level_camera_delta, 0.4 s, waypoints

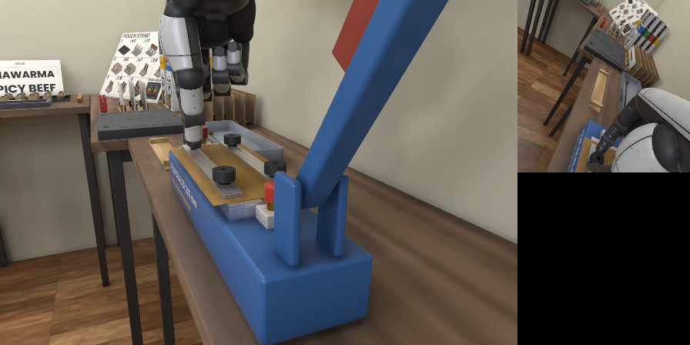R -83 99 487, 0 100 0, -21 0 98, 6, tips 22 47 176, 23 84 179, 10 64 89, -14 61 79, -32 59 72. Base. Camera 205, 0 31 95, 100 0 0

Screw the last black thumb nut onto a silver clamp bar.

R500503501500500500494t501510497i501490497m500500500r500500500l501500500 B500500500
